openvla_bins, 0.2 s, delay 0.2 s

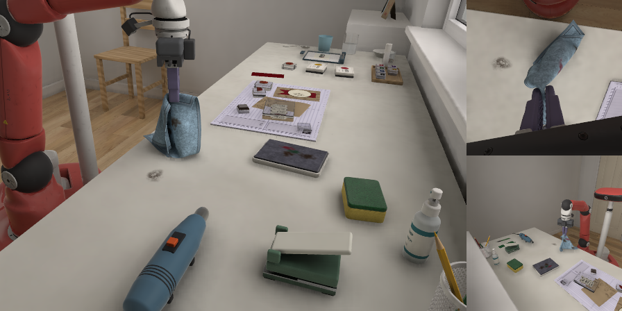R -123 -127 774, -3 88 47, -4 -47 88, 6. Camera 1134, 3 -88 -47

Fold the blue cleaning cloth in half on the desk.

134 144 116 128 116 122 15
